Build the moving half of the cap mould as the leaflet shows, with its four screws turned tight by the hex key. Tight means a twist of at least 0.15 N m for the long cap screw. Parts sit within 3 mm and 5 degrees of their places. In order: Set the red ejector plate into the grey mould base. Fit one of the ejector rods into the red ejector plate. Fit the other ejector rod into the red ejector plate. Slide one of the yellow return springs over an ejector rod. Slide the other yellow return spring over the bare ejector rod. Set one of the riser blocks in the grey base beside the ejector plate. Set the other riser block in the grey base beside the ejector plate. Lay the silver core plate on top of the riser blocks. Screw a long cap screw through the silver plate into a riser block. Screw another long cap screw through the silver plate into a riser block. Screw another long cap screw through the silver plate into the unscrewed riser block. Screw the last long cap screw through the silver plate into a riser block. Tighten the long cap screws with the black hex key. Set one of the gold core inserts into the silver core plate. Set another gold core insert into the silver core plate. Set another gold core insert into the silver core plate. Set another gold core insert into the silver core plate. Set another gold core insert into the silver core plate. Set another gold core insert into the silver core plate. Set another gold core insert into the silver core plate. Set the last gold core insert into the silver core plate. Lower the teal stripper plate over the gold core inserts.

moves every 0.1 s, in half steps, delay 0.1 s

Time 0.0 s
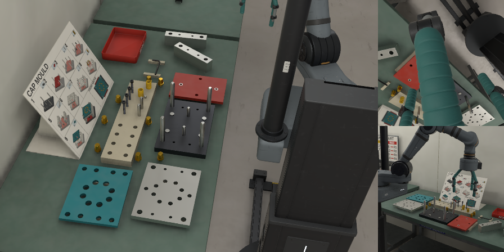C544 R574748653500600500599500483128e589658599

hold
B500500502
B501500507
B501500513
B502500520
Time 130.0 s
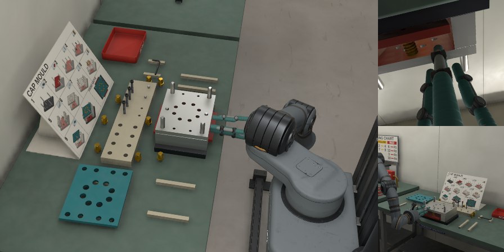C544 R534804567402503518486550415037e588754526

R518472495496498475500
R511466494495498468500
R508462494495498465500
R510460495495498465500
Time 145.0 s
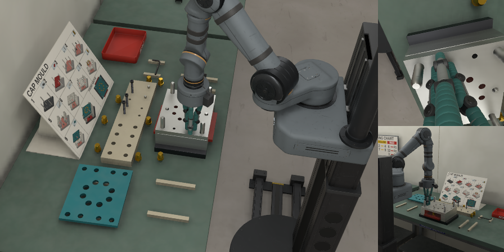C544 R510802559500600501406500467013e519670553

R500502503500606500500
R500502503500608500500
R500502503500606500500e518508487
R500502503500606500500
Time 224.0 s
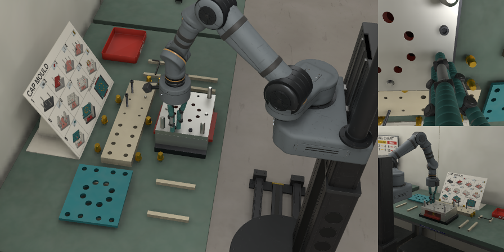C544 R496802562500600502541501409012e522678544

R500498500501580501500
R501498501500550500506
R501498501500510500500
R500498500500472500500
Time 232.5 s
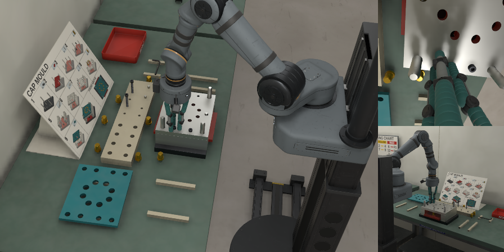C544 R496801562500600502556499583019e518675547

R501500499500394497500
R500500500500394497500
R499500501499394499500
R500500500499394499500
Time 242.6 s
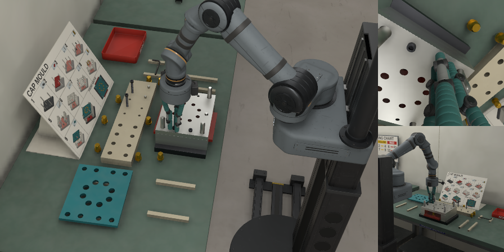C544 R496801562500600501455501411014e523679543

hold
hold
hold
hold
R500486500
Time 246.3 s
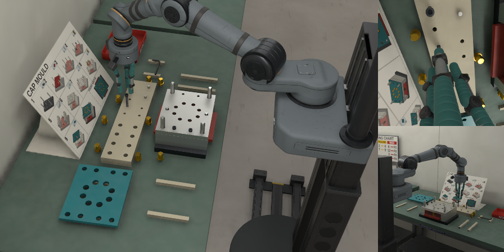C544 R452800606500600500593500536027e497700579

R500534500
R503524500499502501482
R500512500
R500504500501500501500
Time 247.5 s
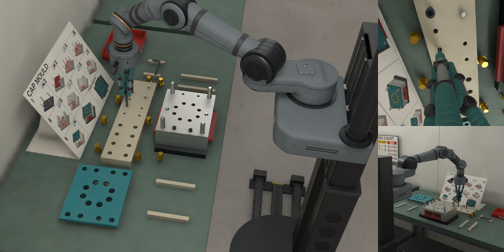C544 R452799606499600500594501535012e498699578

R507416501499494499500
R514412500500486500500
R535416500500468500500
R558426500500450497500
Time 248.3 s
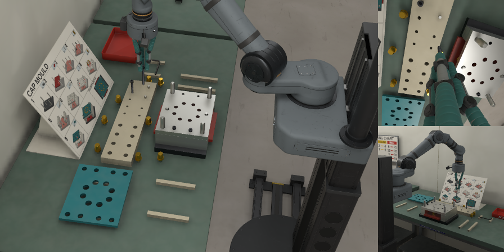C544 R473772605498600500552501585012e515670574

R591484500500420497500
R591484500500418497500
R591482500500418497500
R589482502500418497500
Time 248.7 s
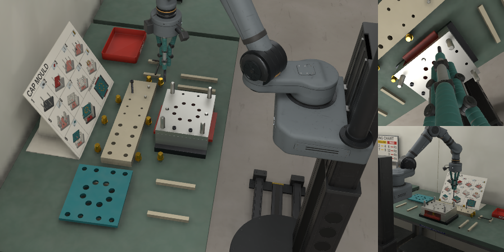C544 R492768605498600501494499600012e527660572

R589484502500418497500
R589490502499418499500
R582508500497426497500
R571530501498436496500
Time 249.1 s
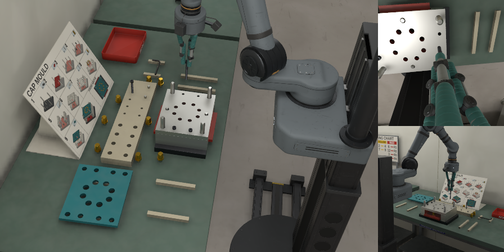C544 R511767605498600500440499580012e539653571

R550552500500454497500
R528564499501474499500
R513556498499490499500
R504538498499496499500
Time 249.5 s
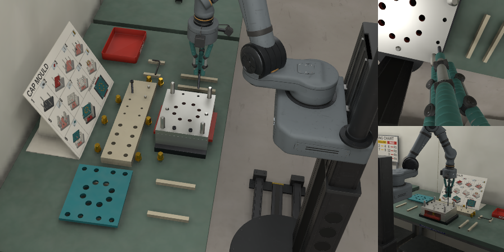C544 R518779604499600499423500564012e537656578

R501518501
hold
hold
R497508500501500499500
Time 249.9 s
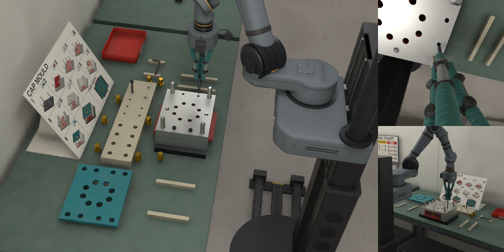C544 R518781605500600499423500563012e536657580

R497516500
R497520500501500499500
R500522500
R500528500501502499500
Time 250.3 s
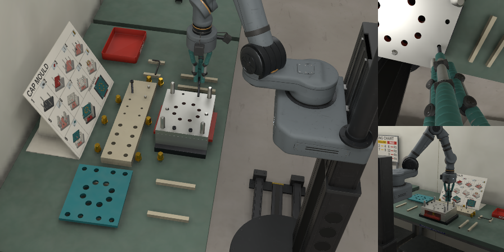C544 R518785605501600500422500563012e533660582

R500536500e482524513
R500546500500502500500e481532520
R500554500500502500500e478536526
R500548500500504500500
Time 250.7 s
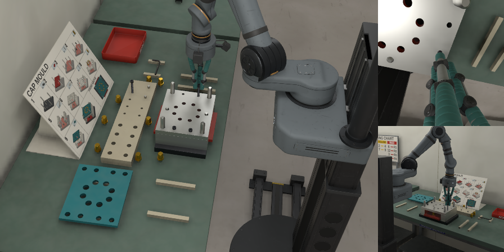C544 R518795605501600500424501564012e529667587

R500538500
R500526500
R500516500
hold
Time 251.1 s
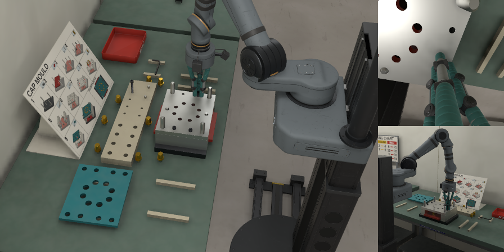C544 R517801605501600500424501565012e526671590

hold
R500500500
hold
R500500500500502500503
R500500500500518500500
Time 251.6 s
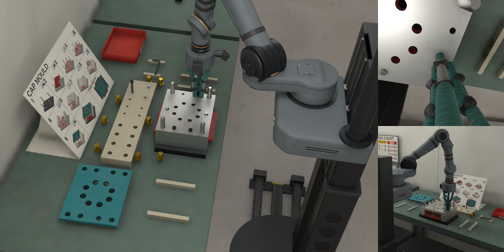C544 R518801605501600500425501566012e526672590

R500500500500540500500
R500500500501568501500
R500500500503592500500
R500500500501606499496
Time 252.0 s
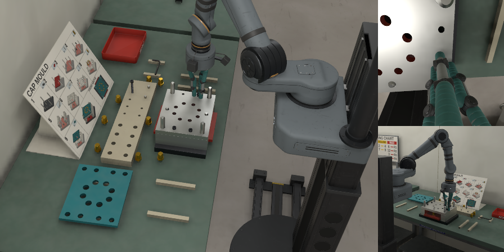C544 R518801605501600500463500593015e527672589

R500500500500608500500
R500500500501606501500
R500500500503608500500
R499500501501608499500
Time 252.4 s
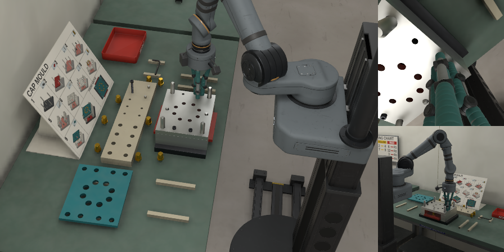C544 R518801605501600500542500591013e528673586

R499500501501608499500
R499500501503606500500
R499500501503608500500
R499500501501608501500
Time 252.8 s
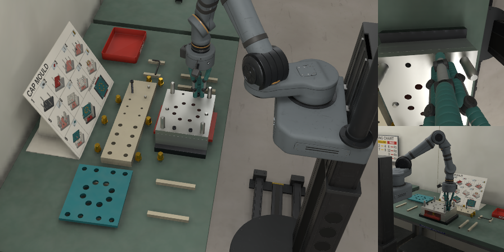C544 R518801605502600500594499533013e529674584

R499500501501608501500e511506483
R499500501503608500500
R499500501503606500500
R499500501503608500500
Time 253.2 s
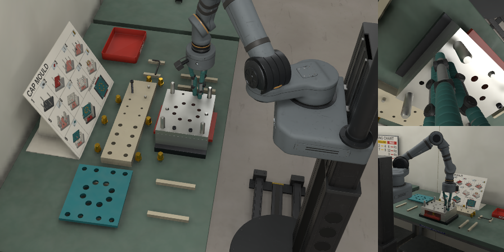C544 R518801605501600500589499455013e530676582

R499498501503608500500
R499498501503606500500
R499498501503606500500
R499498501503608500500
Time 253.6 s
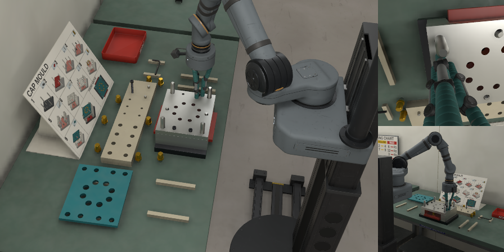C544 R518801605501600500529500404013e531677580

R499498501501608499500
R499498501501608499500
R499498501503604500500
R499498501503582500500
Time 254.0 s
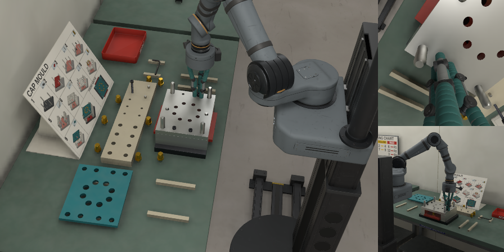C544 R518801605502600500452501412013e531678578

R499498501501550501506
R499498501501508501500
R500498500500470500500
R500502497499432499500
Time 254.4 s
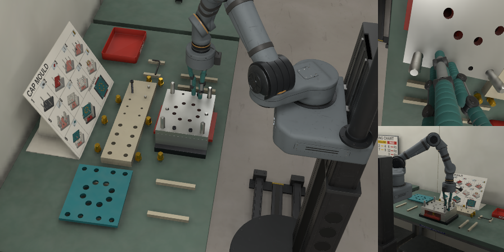C544 R518801605501600500442501418019e532677578

R500502500497406500500
R500500500497394500500
R501500499499392501500
R501500499499392501500
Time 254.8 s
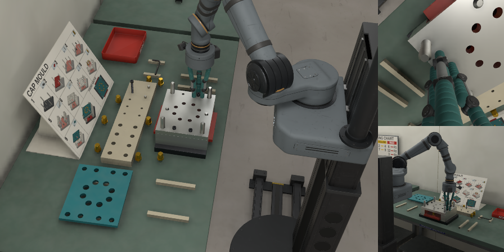C544 R518801605501600500513500401019e531677580

R500500500499392501500
R499500501499392501500
R500500500499392499500
R500500500499392499500
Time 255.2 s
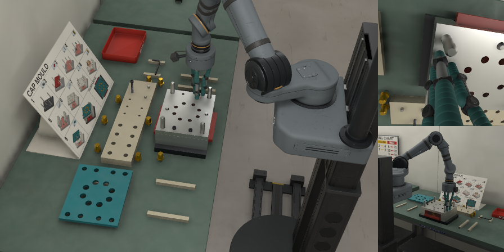C544 R518801605501600500581499441019e530675581

R500500500497392500500
R500500500499392501500
R501500501499392501500e500500506
R500500500497392500500
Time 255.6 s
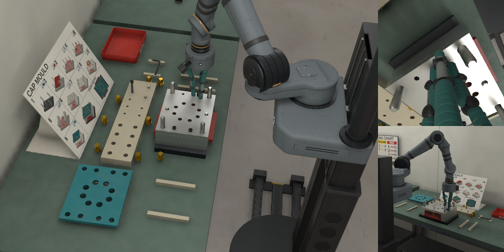C544 R518801605501600501598499518019e529674583

R501500499497394500500
R500500500497392500500
R500500500499392501500
R499500501499394501500
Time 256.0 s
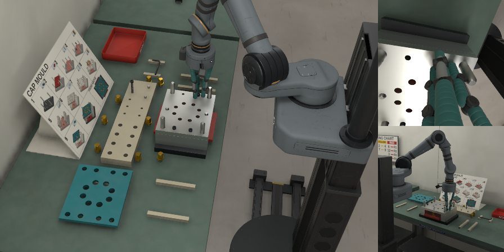C544 R518801605501600500556499583019e528673585

R501500499499392499500
R500500500499392499500
R500500500497392500500
R500500500499394501500
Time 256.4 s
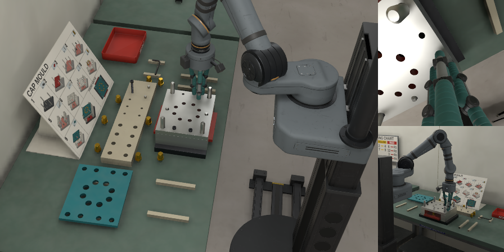C544 R518801605501600500478500598019e527672588

R500500500499394501500
R500500500497392500500
R500500500499396499500
R500502500500418500500
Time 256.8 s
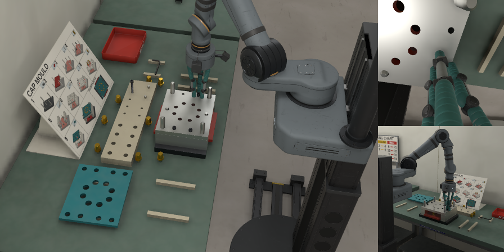C544 R518801605501600500415501553019e526671591

R500500500499448501500
R500500500499474501500
R501500501500492500500
hold
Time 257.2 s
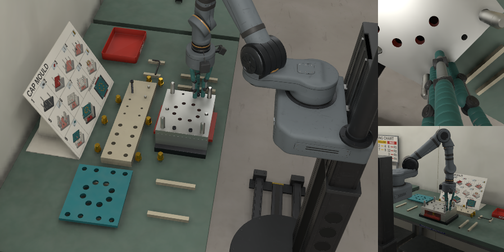C544 R518801605501600500405501530019e526671592

hold
R500500500500518500492
R500500500500540500500
R499500499500570500500
